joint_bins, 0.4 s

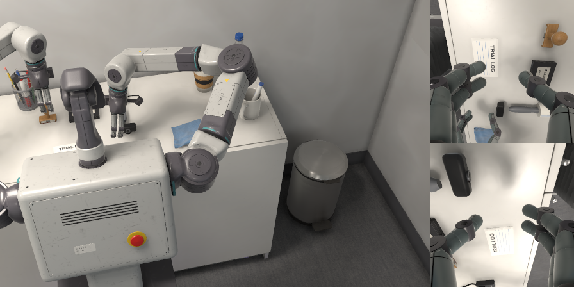R joints -49 144 65 103 -65 68 58, 521 -58 892, -2 18 -98, -100 0 3, 51, tips 0 -34 146, 12 34 147, -12 33 147. L joints 128 39 -99 90 -73 95 50, 580 143 991, 0 0 -100, 100 0 0, 42, tips 0 30 145, 12 -29 146, -12 -29 146. Torso joints 136. Camera -777 -86 2104, 68 -17 -71, -23 -97 1

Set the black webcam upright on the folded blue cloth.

127 128 126 123 128 129 122 89 128 132 128 128 124 128 128 124 128 128 128 128 128 128 128 128 85 128 128 128 128 128 128 128 128 128 128
